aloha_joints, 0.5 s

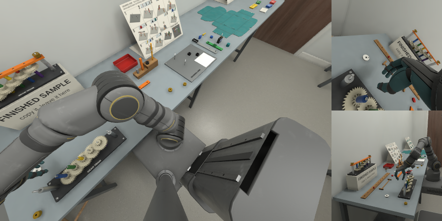R joints -34 22 47 90 -55 70 87, 291 420 117, -1 -1 -100, 99 15 -1, 24, tips 13 21 105, 20 57 105, 5 58 105. Torso joints 420. Base. Camera -18 114 551, 31 -32 -90, -72 -69 0
[-0.597, 0.387, 0.823, 1.570, -0.953, 1.218, 1.511, 0.29, 0.013, 0.021, 0.105, 0.020, 0.057, 0.105, 0.005, 0.058, 0.105, 0.420, 0.000, 0.000, 0.000]

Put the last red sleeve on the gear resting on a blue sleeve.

[-0.439, 0.664, 0.795, 1.298, -1.037, 0.993, 1.077, 0.30, 0.013, 0.021, 0.105, 0.020, 0.057, 0.105, 0.005, 0.058, 0.105, 0.420, 0.000, 0.000, 0.000]
